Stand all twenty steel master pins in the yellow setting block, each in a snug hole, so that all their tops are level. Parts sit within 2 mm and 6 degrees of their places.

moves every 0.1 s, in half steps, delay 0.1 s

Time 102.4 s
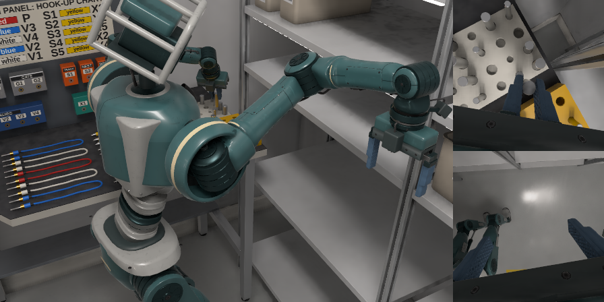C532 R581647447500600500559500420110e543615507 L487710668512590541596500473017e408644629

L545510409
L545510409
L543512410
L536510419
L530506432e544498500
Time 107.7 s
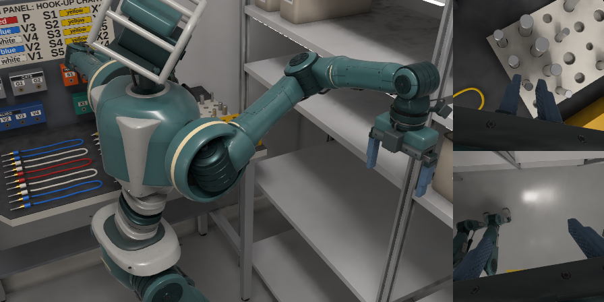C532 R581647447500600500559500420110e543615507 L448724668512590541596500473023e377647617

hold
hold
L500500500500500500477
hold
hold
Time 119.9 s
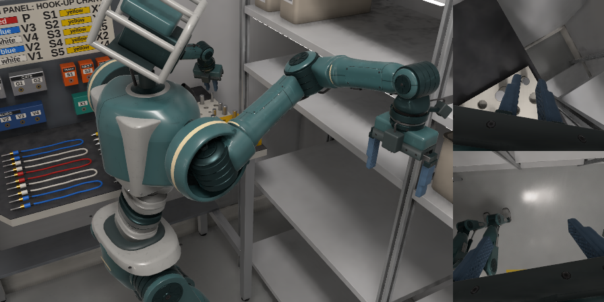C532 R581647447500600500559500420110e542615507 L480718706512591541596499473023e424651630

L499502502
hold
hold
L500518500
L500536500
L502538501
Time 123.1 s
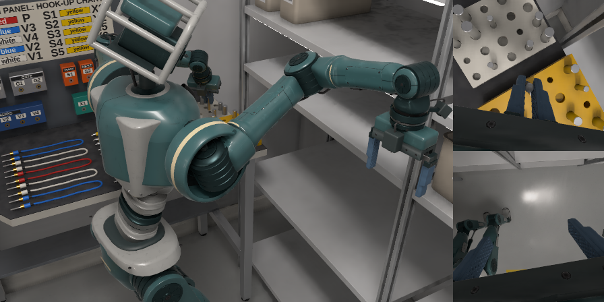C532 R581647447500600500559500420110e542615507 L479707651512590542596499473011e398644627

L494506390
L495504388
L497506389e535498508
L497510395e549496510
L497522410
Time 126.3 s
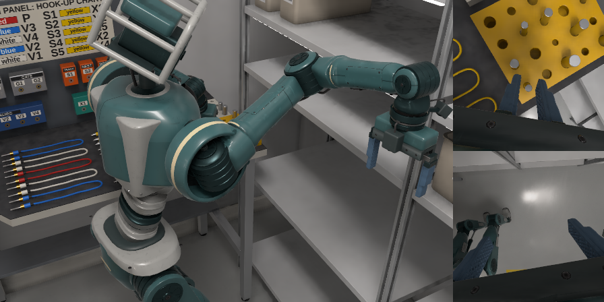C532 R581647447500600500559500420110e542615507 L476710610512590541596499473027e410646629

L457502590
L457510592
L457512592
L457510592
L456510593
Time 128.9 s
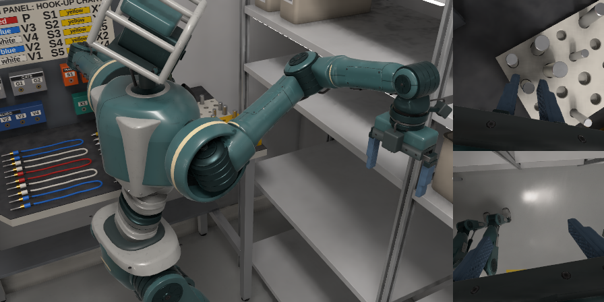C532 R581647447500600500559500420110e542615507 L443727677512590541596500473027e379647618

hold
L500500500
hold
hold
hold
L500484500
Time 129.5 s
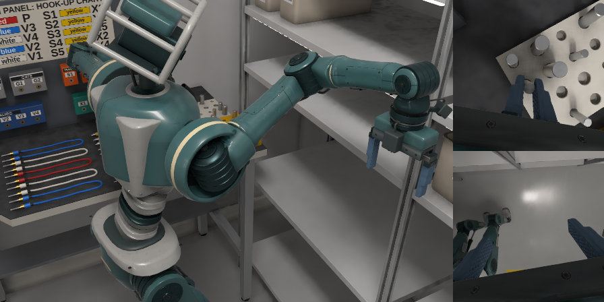C532 R581647447500600500559500420110e542615507 L443727677512590541596500473014e379647618

L500462500
L502430499
L506408493
L527404485
L550418473
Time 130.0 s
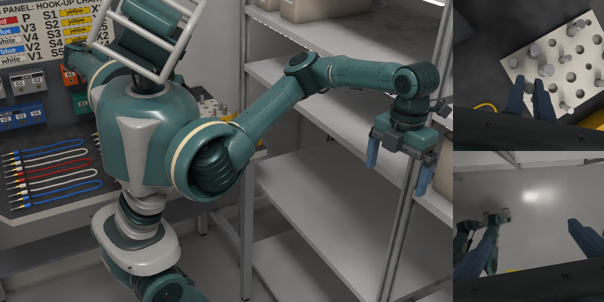C532 R581647447500600500559500420110e542615507 L444713677512590541596500473014e376646615

L572454459
L586490448
L593512444
L597518445
Re500500500 L599522445e582500534
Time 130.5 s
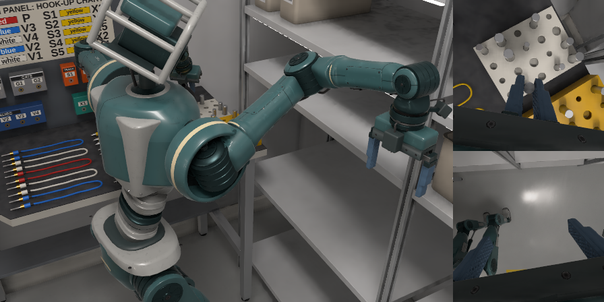C532 R581647447500600500559500420110e542615507 L464703665512590541596500473014e386646622

L600524444e589500530
L599520445e595502525
L599520447
L596520449
L593520446
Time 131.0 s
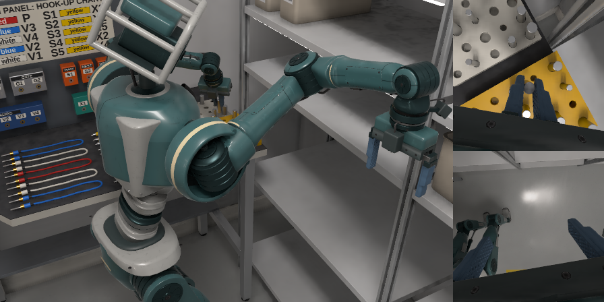C532 R581647447500600500559500420110e542615507 L491709651511590541596500473014e411647629

L585520450
L572520459
L550520473
L527518485
L510512493
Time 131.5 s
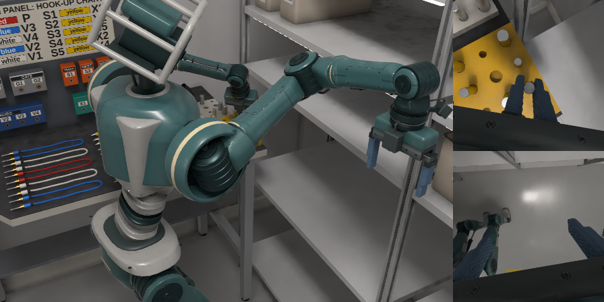C532 R581647447500600500559500420110e542615507 L512715639511590541596500473014e433651629

hold
hold
hold
L502502501
L502506501
L500508500
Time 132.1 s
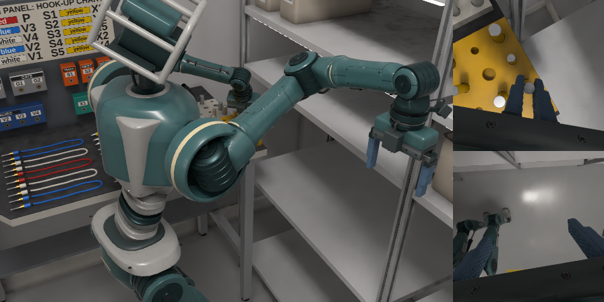C532 R581647447500600500559500420110e542615507 L514717638512590541596500473014e434652629

L500508500
L500510500
L500514500e504500499
L500522500e504500499
L500528500500500500515
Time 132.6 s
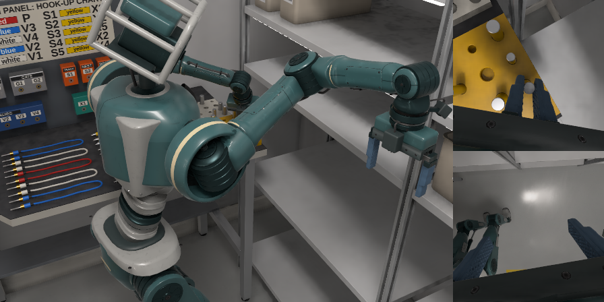C532 R581647447500600500559500420110e542615507 L514720639512590541596500473014e435652629

L500520500500500500512
L500508500
hold
hold
hold
L499482502
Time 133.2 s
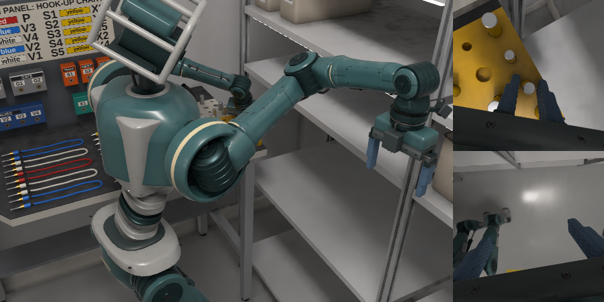C532 R581647447500600500559500420110e542615507 L514723639512590541596500473026e436654628

L499460504
L494432505
L485420510500500500507
L455448533
L426488555
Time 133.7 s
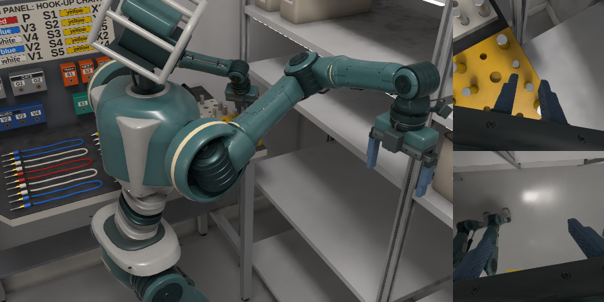C532 R581647447500600500559500420110e542615507 L511709641512590541596499473033e432649629

L414510567
L414516567
L415518563
L414518560
L412518560
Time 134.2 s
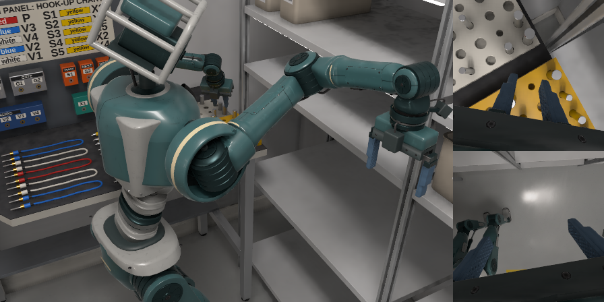C532 R581647447500600500559500420110e542615507 L488712658512590541596500473033e409648629

L409518561
L410518566
L412518566
L418520561
L429518552
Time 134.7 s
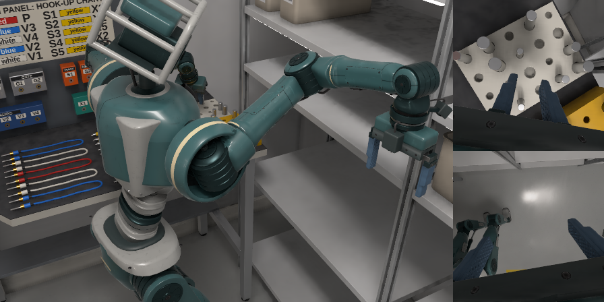C532 R581647447500600500559500420110e542615507 L463717675512591541596500473033e391648624

L450512537
L472506525
L486502513
hold
L500500500
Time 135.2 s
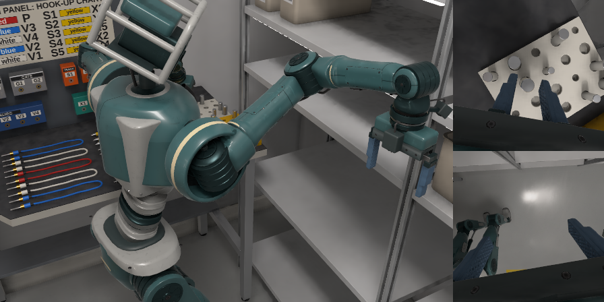C532 R581647447500600500559500420110e542615507 L453719683512591541596500473033e386648622

hold
L502504501
L502520499
L504534499
L502536501
L500530500
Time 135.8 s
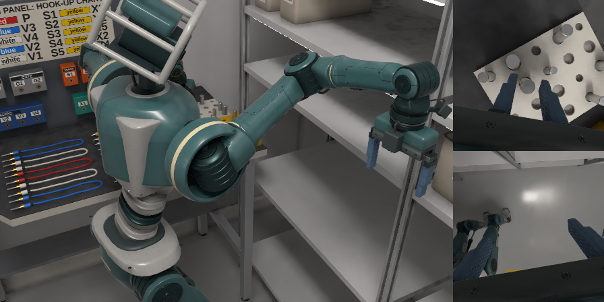C532 R581647447500600500559500420110e542615507 L454724683512590541596500473033e387649622

L501518498
hold
L498500499
L498498499500500500467
L500500500
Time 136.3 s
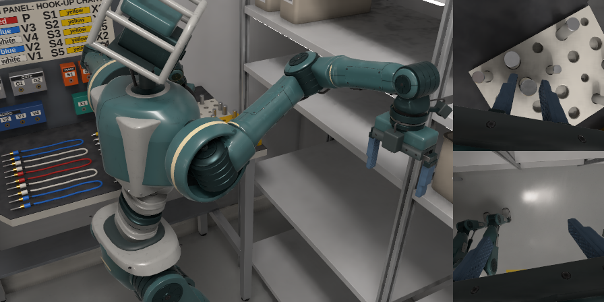C532 R581647447500600500559500420110e542615507 L454727682512590541596500473032e388650623

hold
hold
hold
hold
L502484501
L502464501
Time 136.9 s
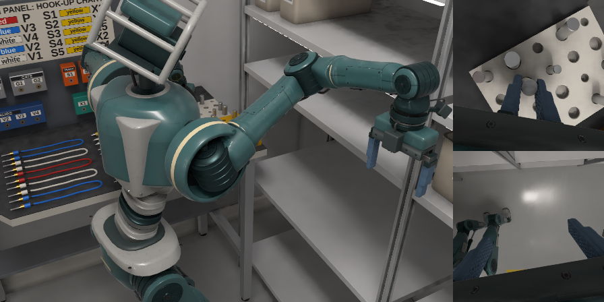C532 R581647447500600500559500420110e542615507 L454727682512591541596500473020e388650623

L502434501
L504418493
L509434461
L515466427
L517494407
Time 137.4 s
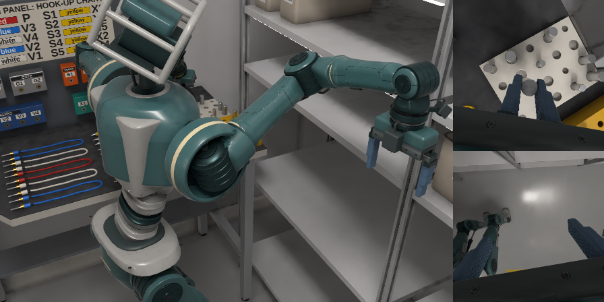C532 R581647447500600500559500420110e542615507 L455711677512590541596500473020e384647621

L519510399
L519518397
L518520401
L515518413
L513516427
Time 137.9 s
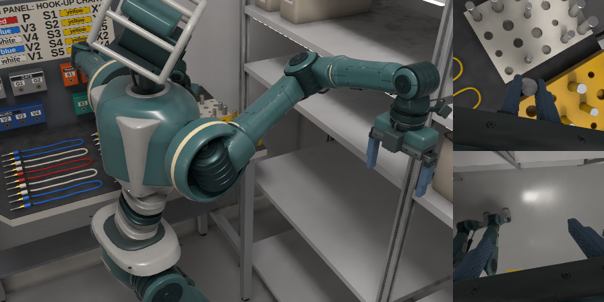C532 R581647447500600500559500420110e542615507 L460714650512590541596500473020e381647619

L509512446
L506506466
L503502484
hold
hold
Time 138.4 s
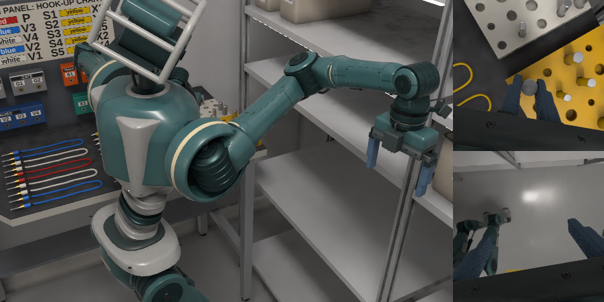C532 R581647447500600500559500420110e542615507 L462716639512590541596500473020e383648620

hold
L499504496
L500508494
L499508496
L498508499
L498508499
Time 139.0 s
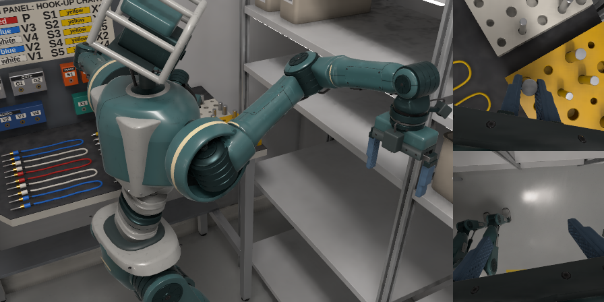C532 R581647447500600500559500420110e542615507 L462718639512591541596500473020e383648620

L500512500
L500522500
L500530500500500500514
L500520500500500500512
L498506499
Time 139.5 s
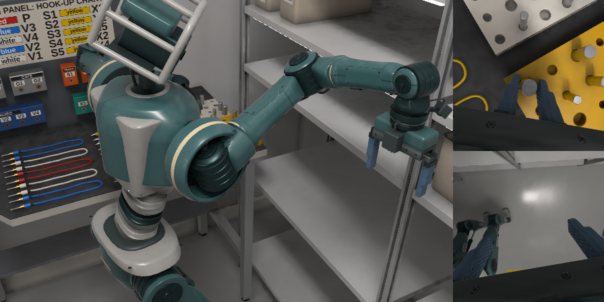C532 R581647447500600500559500420110e542615507 L462723639512590541596500473030e384649621

hold
hold
hold
L500484500
L499464502
L500442515
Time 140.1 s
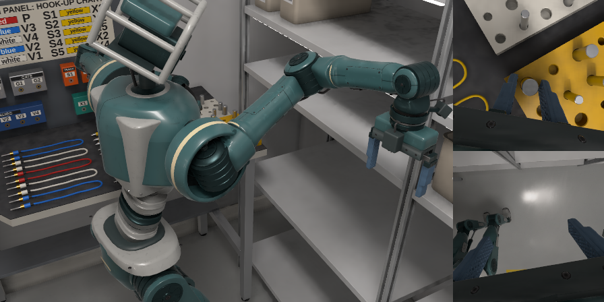C532 R581647447500600500559500420110e542615507 L462722639512590541596500473032e384649621

L503436534500500500491
L502472563
L505516585
L505536585
L503538570
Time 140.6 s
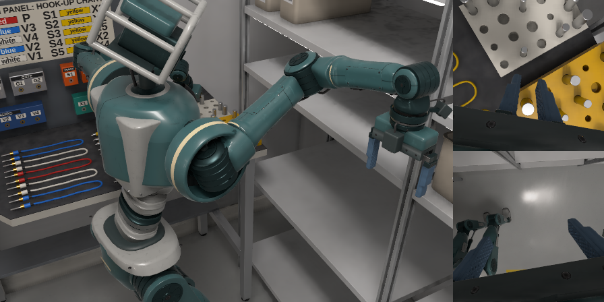C532 R581647447500600500559500420110e542615507 L462714651512591541596500473023e383648620

L503528549
L501518532
L499508516
hold
hold
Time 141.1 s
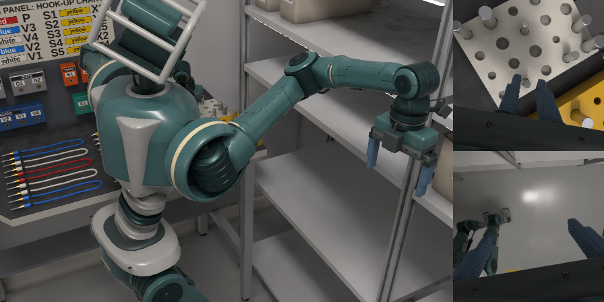C532 R581647447500600500559500420110e542615507 L463720664512591541596500473023e387649622

L502518501
L502534501
L500538500
L500530500
L500518500
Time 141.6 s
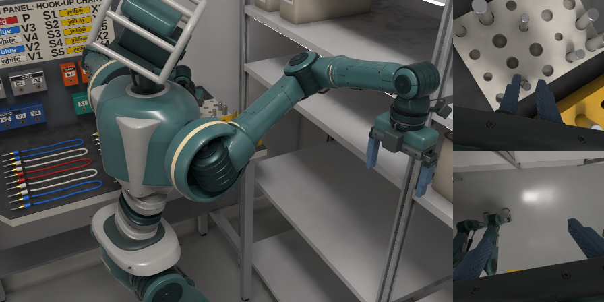C532 R581647447500600500559500420110e542615507 L463726664512591541596500473023e388651623

hold
hold
L500500500500500500477
hold
hold
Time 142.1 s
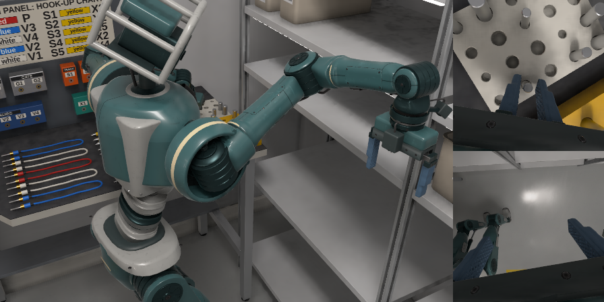C532 R581647447500600500559500420110e542615507 L463728664512590541596500473019e389651623

L500500500
hold
hold
L501486498
L501468498
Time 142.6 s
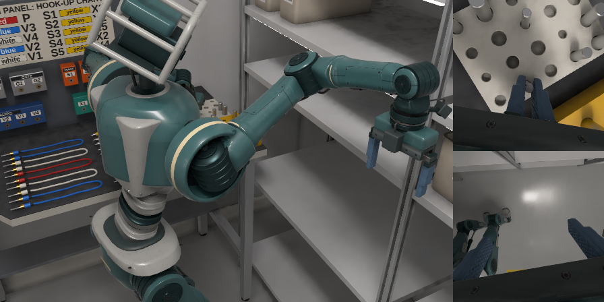C532 R581647447500600500559500420110e542615507 L463728664512591541596500473011e389651623

L502440499
L509424498
L537442488
L569472478e552502523
L589500472
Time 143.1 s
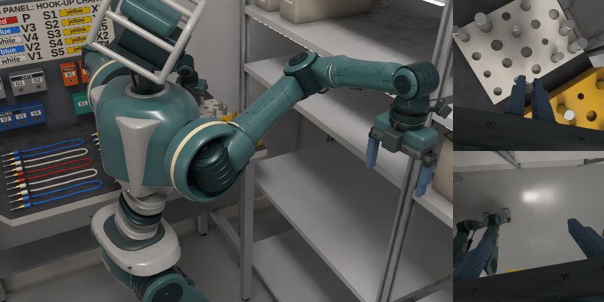C532 R581647447500600500559500420110e542615507 L468714662512591541596499473011e388649623

L593516473
L583522472
L569518476
L549512483
L530506490
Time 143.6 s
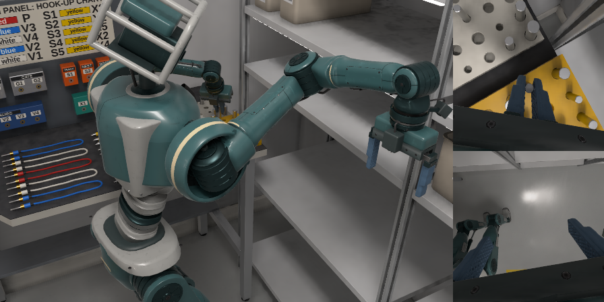C532 R581647447500600500559500420110e542615507 L491717655512591541596500473011e409653629

L514500496
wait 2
L500500500
hold
L501504498
L499506498
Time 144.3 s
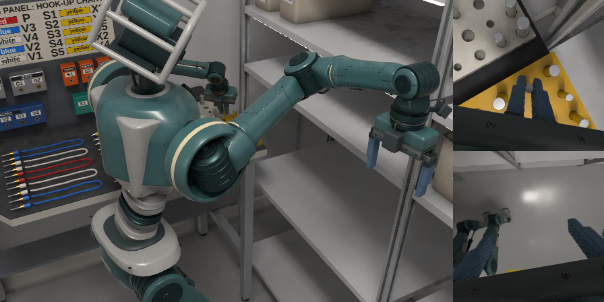C532 R581647447500600500559500420110e542615507 L493718654512591541596500473011e413654629

L498508499
L499508502
L500510500
L499512498
L499518498
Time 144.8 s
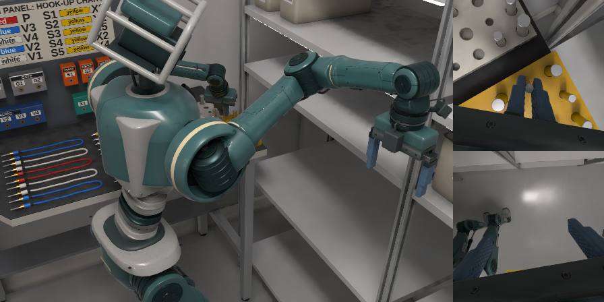C532 R581647447500600500559500420110e542615507 L493720654512591541596500473011e413655629

L500520500500500500515
L500514500500500500512
hold
hold
hold
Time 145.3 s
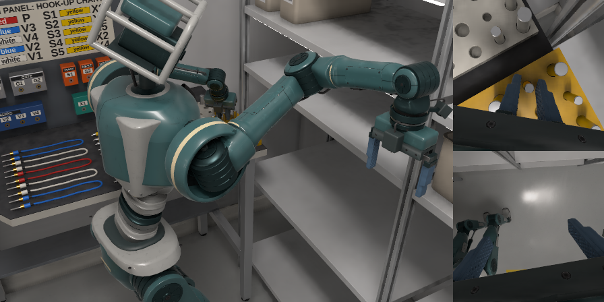C532 R581647447500600500559500420110e542615507 L493723654512590541596500473023e413656629

hold
L500484500
L501464502
L500442515
L501434532500500500510
L501470561
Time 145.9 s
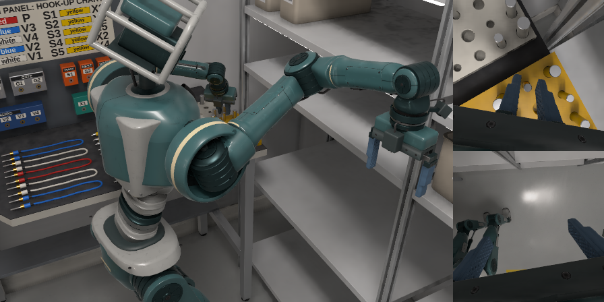C532 R581647447500600500559500420110e542615507 L493716655512590541596500473023e412654629

L501518584
L502540586
L505538574
L504528551
L503518532
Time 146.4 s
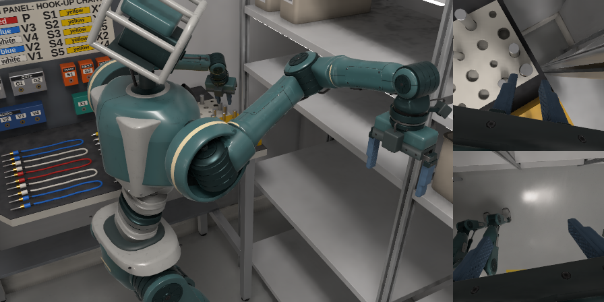C532 R581647447500600500559500420110e542615507 L493718675512591541596500473033e417655629

L502510515
hold
hold
L500516500
L500532500e506504500
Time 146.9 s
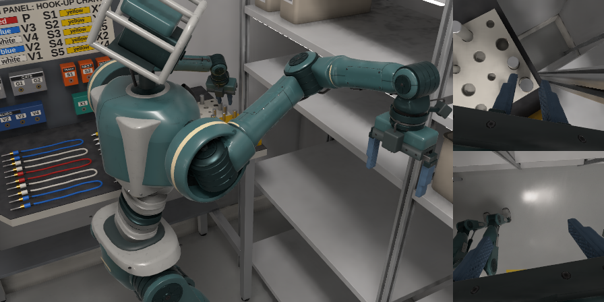C532 R581647447500600500559500420110e542615507 L494720679512590541596500473033e419656629

L500536500
L500526500
L500516500
L500506500
hold
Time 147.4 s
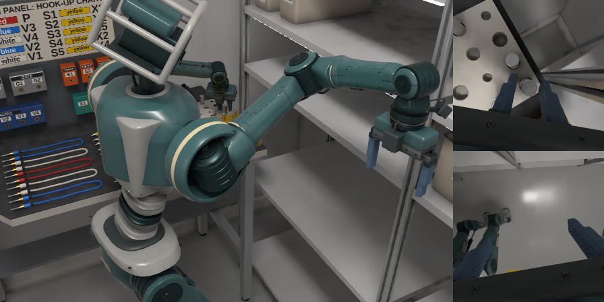C532 R581647447500600500559500420110e542615507 L494728679512590541596500473033e420658629

L500500500500500500467
L500500500
L501502498
hold
hold
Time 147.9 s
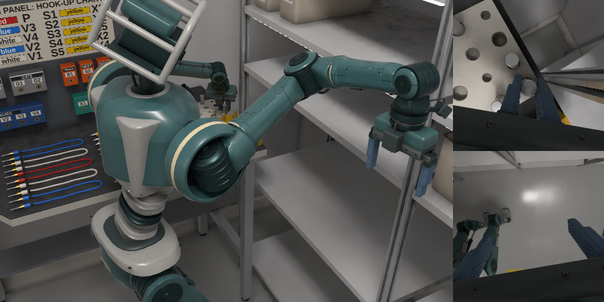C532 R581647447500600500559500420110e542615507 L494728679512590541596500473020e420658629

hold
L500488500
L500468500
L500438500
L499416496
L494412477
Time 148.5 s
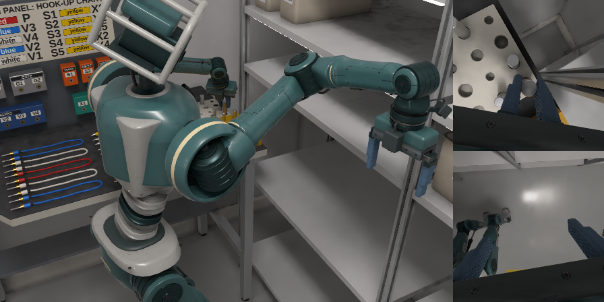C532 R581647447500600500559500420110e542615507 L494721679512590541596500473020e419656629

L488422455
L483448428
L480476411
L478498402
L478510402498500501500
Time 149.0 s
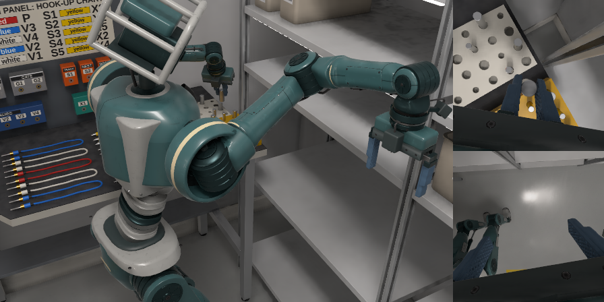C532 R581647447500600500559500420110e542615507 L490704664512590542596500473020e410650629

L479516400e482496497
L481518401
L483518399
L484524404
L486532419
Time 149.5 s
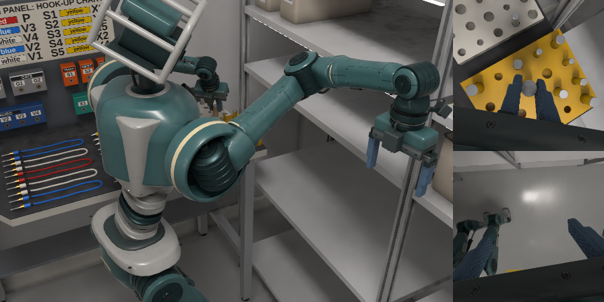C532 R581647447500600500559500420110e542615507 L485708637512590541596500473020e405651628

L489540436
L494536463
L498528485
L499516496
hold
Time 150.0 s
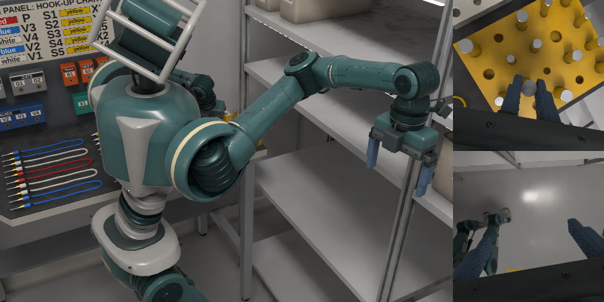C532 R581647447500600500559500420110e542615507 L483717623511591541596500473020e408654628

hold
hold
L499502502
L499506504
L498508501
L498508499
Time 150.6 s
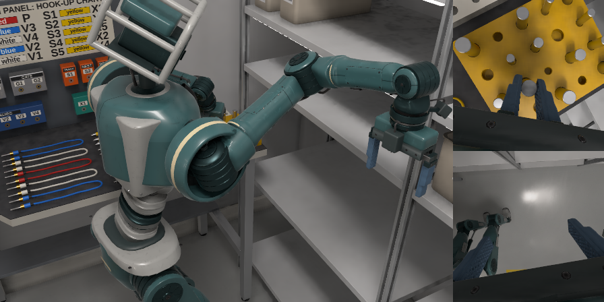C532 R581647447500600500559500420110e542615507 L483718623512591541596500473020e407655628

L500508500
L500512500
L501518498
L501520498500500500514
L499514498500500500513
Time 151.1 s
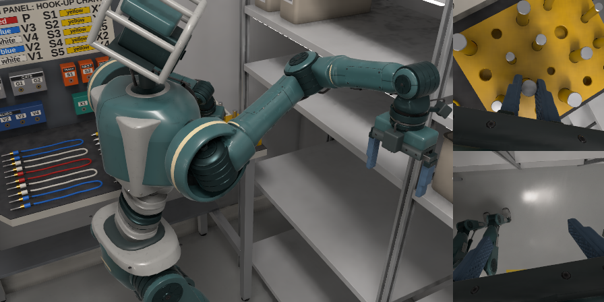C532 R581647447500600500559500420110e542615507 L483722623512591541596500473020e408656628

L499504498
hold
hold
hold
L502484501
L501466502
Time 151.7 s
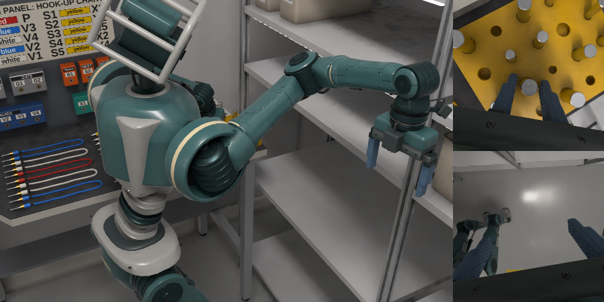C532 R581647447500600500559500420110e542615507 L482723623512591541596500473033e408657628

L496442505
L490426512500500500493
L472438538
L453464561
L446492578
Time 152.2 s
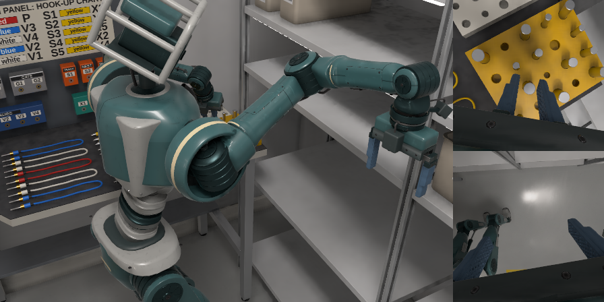C532 R581647447500600500559500420110e542615507 L480708627512590541596500473026e402651627

L448510585
L446520584
L443522581
L444522579
L446520580
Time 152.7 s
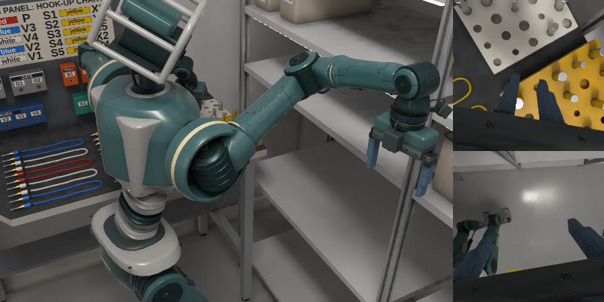C532 R581647447500600500559500420110e542615507 L465710649512591541596500473026e384648621

L446520580
L445520582
L444522584
L447522582
L452520573
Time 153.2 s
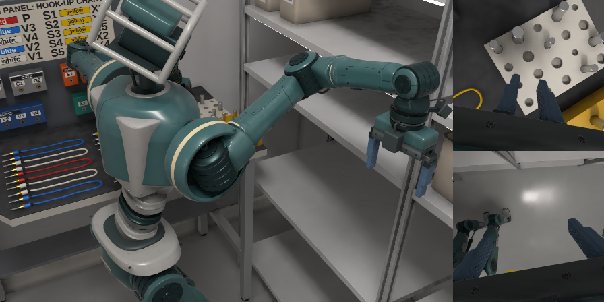C532 R581647447500600500559500420110e542615507 L449716672512591541596500473026e378646617

L459516561
L471510544
L480506525
L490504512
hold
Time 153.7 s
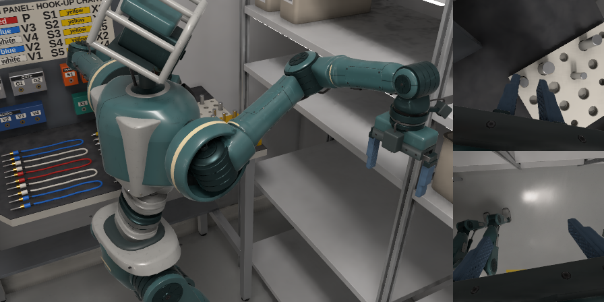C532 R581647447500600500559500420110e542615507 L439720686512591541596500473026e379646617

hold
hold
L500516500
L498534499
L498538499
